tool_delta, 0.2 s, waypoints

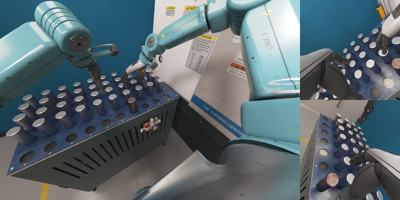R -79 315 446, 1 100 0, -99 1 12, 96, tips 15 -12 123, 24 105 124, 6 106 125. L -209 234 339, 0 100 0, 52 0 -86, 96, tips 15 12 123, 21 -106 124, 4 -106 125. Camera 1475, 0 69 72, 100 0 0

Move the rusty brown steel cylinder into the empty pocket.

R502533495499500490500i499500500 L500500500
